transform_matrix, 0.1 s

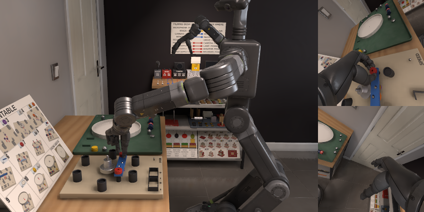R 305 -329 355, 0 0 -100, 100 0 0, 96, tips 15 -12 123, 21 106 124, 4 106 125, -13 107 122, -28 104 102. L 390 505 70, 0 -1 -100, -61 79 -1, 16, tips 16 -30 123, 24 -61 125, 6 -61 125, -10 -43 56, -22 -42 51. Base. Camera 39 1368 524, 23 -93 -28, -97 -24 1
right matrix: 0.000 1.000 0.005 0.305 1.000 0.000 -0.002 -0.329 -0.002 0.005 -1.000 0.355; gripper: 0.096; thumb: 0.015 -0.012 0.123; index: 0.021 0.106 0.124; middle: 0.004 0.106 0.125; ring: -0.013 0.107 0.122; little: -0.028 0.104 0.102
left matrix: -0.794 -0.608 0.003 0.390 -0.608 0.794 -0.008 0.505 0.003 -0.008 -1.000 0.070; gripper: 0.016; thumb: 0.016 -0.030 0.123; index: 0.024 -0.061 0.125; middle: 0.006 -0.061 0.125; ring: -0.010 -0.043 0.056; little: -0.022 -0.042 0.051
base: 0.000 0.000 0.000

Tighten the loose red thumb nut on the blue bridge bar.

right matrix: -0.001 1.000 0.003 0.305 1.000 0.001 -0.001 -0.329 -0.001 0.003 -1.000 0.353
left matrix: -0.888 -0.461 0.002 0.390 -0.461 0.888 0.000 0.504 -0.001 -0.001 -1.000 0.071; gripper: 0.002; thumb: 0.016 -0.055 0.115; index: 0.022 -0.048 0.121; middle: 0.005 -0.047 0.119; ring: -0.011 -0.043 0.056; little: -0.021 -0.042 0.051
